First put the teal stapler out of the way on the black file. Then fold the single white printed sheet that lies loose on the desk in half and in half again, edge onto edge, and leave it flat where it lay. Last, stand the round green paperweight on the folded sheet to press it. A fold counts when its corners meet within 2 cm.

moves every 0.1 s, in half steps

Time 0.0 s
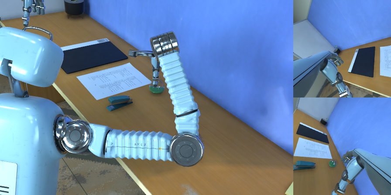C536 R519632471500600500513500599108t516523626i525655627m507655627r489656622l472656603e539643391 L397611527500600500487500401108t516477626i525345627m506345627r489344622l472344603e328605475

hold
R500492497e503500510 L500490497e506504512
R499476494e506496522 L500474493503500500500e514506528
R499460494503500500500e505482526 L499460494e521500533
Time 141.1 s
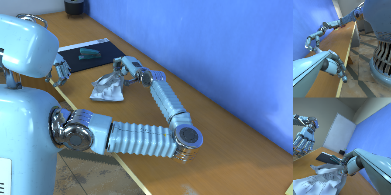C536 R482664517460588526466460585000t516583624i524600626m506598626r489597622l472600606e540654406 L413674508476596484408482534024t516431627i525390628m507391628r488390623l472388606e333646492

hold
hold
Lt516493499i501485502m500494502r500499500
Lt542476487i503452498m500468508r500486504l499495501
Lt551458468i504427480m499431500r498449501l494477501
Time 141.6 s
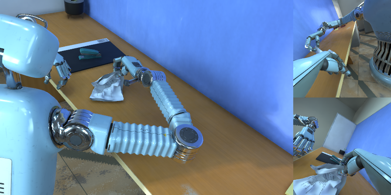C536 R482664517460588526466460585000t516583624i524600626m506598626r489597622l472600606e540654406 L413674508476596485408482534037t547417621i527357630m507369635r488380626l472384607e333646492

Lt534448449i502432466m498410471r494420479l489458492
Lt505454447i501459469m498433463r493431469l486451477
Lt487470465i500483482m498469473r495463473l490463472
Lt487486485i501491488m499489485r497487485l496485485
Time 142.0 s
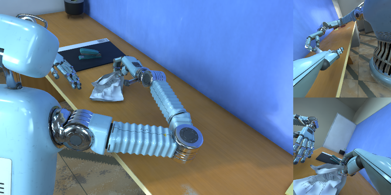C536 R482664517460588526466460585000t516583624i524600626m506598626r489597622l472600606e540654406 L413674508476596485408482534051t563363563i529301595m505289601r482301598l457329583e333646492

Lt493495496i500494491m500493489r499493490l498493490
L503502500t495498499r499494492
L520512497i500499498m500497496r500496494l499497495
L536524495t498499500i500500499
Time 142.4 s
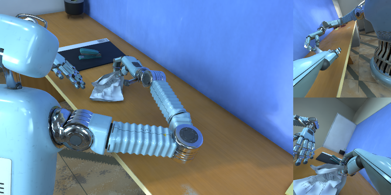C536 R482664517460588526466460585000t516583624i524600626m506598626r489597622l472600606e540654406 L415675508476596485408482534054t557360561i529296587m505282591r480294588l456325577e334647492

L545528493
L545528496
L541524495
L535522496
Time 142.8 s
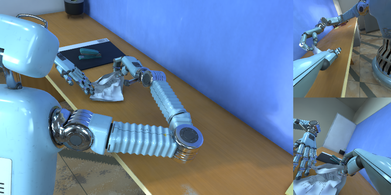C536 R482664517460588526466460585000t516583624i524600626m506598626r489597622l472600606e540654406 L425682507476596484408482534054t558360561i529296587m505282591r481294587l456325577e341651495

L521520498
L510520500
L503522500
L503520500e497504498
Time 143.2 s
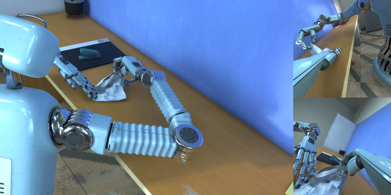C536 R482664517460588526466460585000t516583624i524600626m506598626r489597622l472600606e540654406 L428686507476596485408483534054t558360561i529296587m505281590r481294587l456325577e343653495

L501512498
Lm500501502r499500501
Ll499500499
Lm499502504
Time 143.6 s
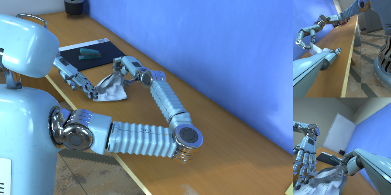C536 R482664517460588526466460585000t516583624i524600626m506598626r489597622l472600606e540654406 L428687507478596485407484534054t558360561i529296587m505281589r481293586l456325577e342653495

R500502497501500498500 Lr499501502
R504510488502500494500 L500506500m499503504
R508520479503500490500 Lr499501502
R509526477502500487500 Lm499503504r498502502l499499500
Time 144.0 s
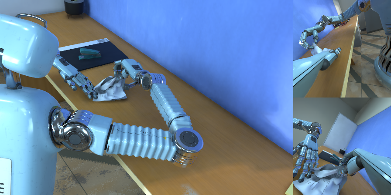C536 R483666515464589527464460584000t516583624i524600626m506599626r489597622l472600606e540655403 L428687507478596485407485534054t558360561i529296587m505282590r481293587l455325576e342654495

R508528479501500486500 L497506500m499503504l500500501
R507528478501498486500 Lm499502504
R507528480501498486500 Lm499502505
R506530485501498486500e499496484
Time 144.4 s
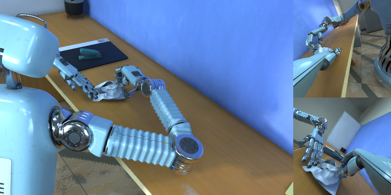C536 R486672510473592529460462584001t516583625i524600626m506599626r489597622l472600606e540657398 L428687507479596485407485534054t558360561i529296587m505282590r480294587l455325577e342654495

R504528488501498486500 L498506499m499503505r499501503
R502526491501498488500
R500526493500498490500
R501518496 Lm498503505
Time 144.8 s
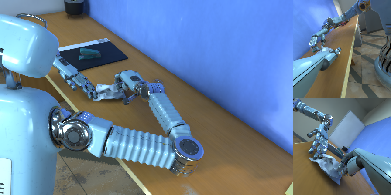C536 R486677508482594530455465582001t516582625i524599626m506600626r489597622l472600606e539656395 L428687507479597485407485534054t558360561i529296587m505282591r480294588l455325577e342654495

hold
Lr500502502
hold
R500504500
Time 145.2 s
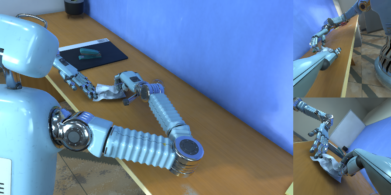C536 R486678508482594529455466582001t516582625i524599626m506600626r489597622l472600606e539657395 L428687507479597485407485534054t558360561i529296587m505282591r480294588l455325577e341654495

R503510500497502498500 Lm498503505
R505518496495502494500
R506522495493502492500
R507524498492504494500 Lr501501502
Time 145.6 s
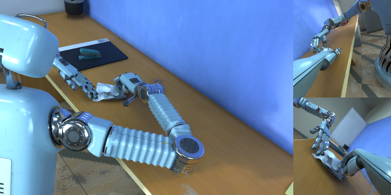C536 R487681507486595527455470584002t516582625i524600626m506600626r489597622l472600606e540655395 L428687507479597485407485534054t558360561i529296587m505282591r480294588l455325577e342654495

R506526499491502496500
R506526499492502497500
hold
R503516500 Lr501501502
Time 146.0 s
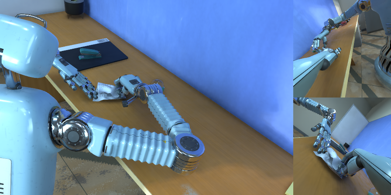C536 R488683506487596525455472585002t516582625i524600626m506601626r489597622l472600606e540654395 L428687507479597484407485534054t558360561i529296587m505282591r480294588l455325577e342654495

Lm498503506
hold
L497504500
L496494499m498504506
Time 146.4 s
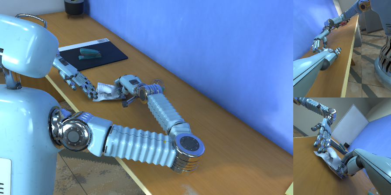C536 R488683506487596525455472585002t516582625i524600626m506601626r489597622l472600606e540654395 L428687507479597484407485534054t558360561i529296587m504282592r480294588l455325577e342654495

L492482501
L479468505m499503504r500499500
L469460512m500500499r500499499
L476454532508506499500m501497496
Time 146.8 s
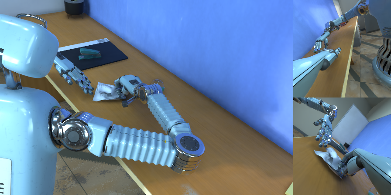C536 R488683506487596525455472585002t516582625i524600626m506601626r489597622l472600606e540654395 L423680509477596486408483534052t558360561i529296587m503285596r481294590l455325577e340650495

R504512501 L491448553517512498500m502497495r500501500
R504512501496500499500 L504448565522514497500r500501501
R503512500 L515454571524514495500r499497495
L535468571524516495500
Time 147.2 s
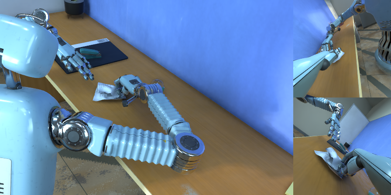C536 R488683507487596524455473585002t516582625i524600626m506601626r489597622l472600606e540653395 L424670522480598501410481540053t558360561i529296587m505283592r481298595l455325577e347643498

L553484567522516494500e571472518
L566498562522514491500r500500499e575476516
L569506558522514491500r500500499
L560508547518512493500
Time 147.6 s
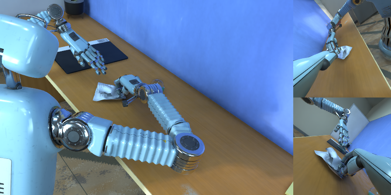C536 R488683506487596524455473585002t516582625i524600626m506601626r489597622l472600606e540654395 L438669538487597519415480548054t558360561i529296587m505282592r480295589l455325577e364639501

L545506536514508495500
L525504521
L510502507504500498500
L502500501
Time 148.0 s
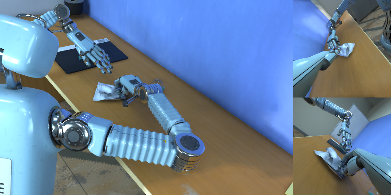C536 R488683506487596524455473585002t516582625i524600626m506601626r489597622l472600606e540653395 L443669541490597523416479549054t558360561i529296587m505282592r480294588l455325577e372637501

hold
L504502498
L518510486
L533518475
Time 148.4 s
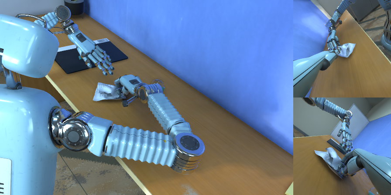C536 R488683506487596524455473585002t516582625i524600626m506601626r489597622l472600606e540653395 L446671539490597524415479549054t558360561i529296587m505282592r480294588l455325577e371638501

L543524469
L543528469
L530534480
L516538495
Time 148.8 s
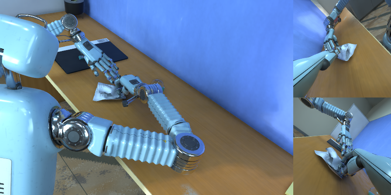C536 R488683506487596524455473585002t516582625i524600626m506601626r489597622l472600606e540654395 L453677534489597524415479549054t558360561i529296587m505282592r480294588l455325577e373643501

L508536503
L502532507
L500530507i500500501
L500532507
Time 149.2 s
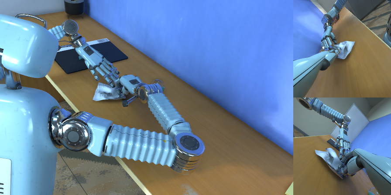C536 R488683506487596524455473585002t516582625i524600626m506600626r489597622l472600606e540653395 L454683535492597523415481550055t558360561i530294584m505281589r480294588l455325577e374647501

L501532506
L502530504i499502504m499502504
L500524503
Lm499503507
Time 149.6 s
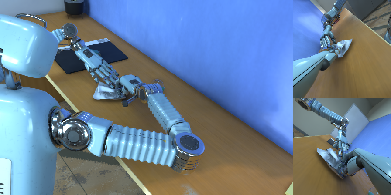C536 R488683506487596524455473585001t516583625i524600626m506600626r489597622l472600606e540653395 L454686535494597522415484550056t558360561i529293583m505280587r480294588l455325577e373650500

R502512501498500499500 Li500504507m498504508
Lm498505508
Li501505508m499505508
L500512503
R503512500 Li501504507
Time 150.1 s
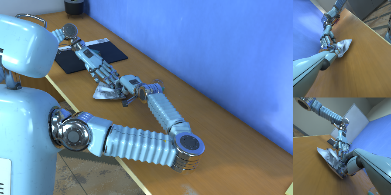C536 R488683506488596524455473585001t516583624i524600626m506600626r489597622l472600606e540653395 L454686535494597522415484550054t558360561i528295586m504282591r480294588l455325577e373650500

hold
Li501504507
L499504504
L499484504
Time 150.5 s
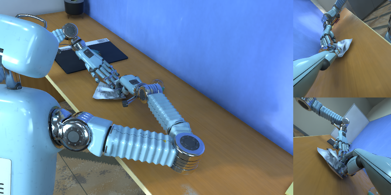C536 R488683506488596524455473585001t516583624i524601626m506600626r489597622l472600606e540653395 L454686535493597522415483550053t558360561i529296587m504284594r480294588l455325577e374650501

L504468505i502504506e513464502
L516462505m500500499
L526472502i500499498m500498496
L524500501i499497496
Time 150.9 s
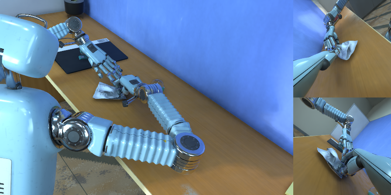C536 R488683506488596524455473585001t516583624i524601626m506600626r489597622l472600606e540653395 L458680536490597523415479549052t558360561i530298591m504284594r480294588l455325577e378643501

L517520500i499497496
L510528500i499498497
L506528502
L503528502
